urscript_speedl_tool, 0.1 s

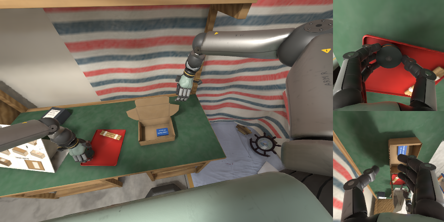R 76 464 508, -26 96 -3, 18 1 -98, 40, tips 0 -30 145, 23 28 147, 0 28 147, -23 28 146. L -490 708 240, 0 100 -2, -14 2 99, 52, tips 0 36 145, 23 -24 147, 0 -34 147, -23 -25 147. Base. Head -10 50. Camera 1480, 0 77 64, 100 0 0

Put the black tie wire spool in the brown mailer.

speedl(in_tool([0.000, 0.000, 0.000, 0.00, 0.00, 0.00]), a=5) # right
rq_move(175) # right
set_thumb([0.000, 0.000, 0.000]) # right
set_index([0.000, 0.000, 0.000]) # right
set_middle([0.000, 0.000, 0.000]) # right
set_ring([0.000, 0.000, 0.000]) # right
speedl(in_tool([0.000, -0.002, -0.072, 0.00, 0.00, 0.00]), a=5) # left
rq_move(179) # left
set_thumb([0.000, 0.000, 0.000]) # left
set_index([0.000, 0.000, 0.000]) # left
set_middle([0.000, 0.000, 0.000]) # left
set_ring([0.000, 0.000, 0.000]) # left
set_base([0.000, 0.000, 0.00])
set_head([0.00, 0.00])
